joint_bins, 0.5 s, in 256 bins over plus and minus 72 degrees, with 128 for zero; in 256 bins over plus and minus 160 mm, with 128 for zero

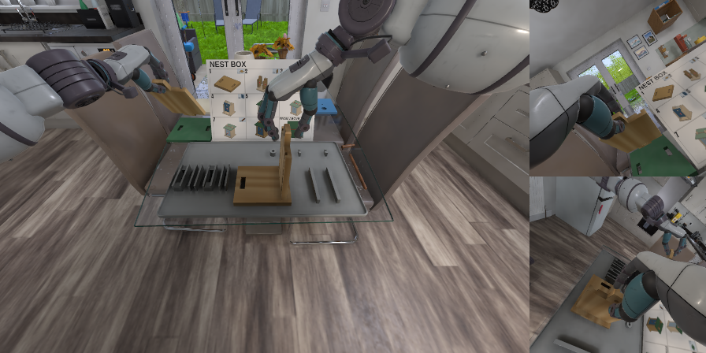R joints 132 47 -84 109 115 -66 -30, 660 -54 214, 0 0 -100, 0 100 0, 37, tips 21 29 153, 30 86 155, 6 87 154. L joints 107 68 -66 112 26 -37 60, 878 324 247, 66 -11 -74, -73 12 -67, 9, tips 21 -44 153, 30 -73 155, 6 -73 155. Torso joints 280. Base. Head 0 46. Camera 259 0 470, 69 0 -72, 0 -100 0

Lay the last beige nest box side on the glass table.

128 128 128 128 128 128 128 54 128 133 128 128 123 128 128 124 127 128 128 128 128 128 128 128 0 128 129 128 128 129 127 128 128 128 128 128 128 128 128 128
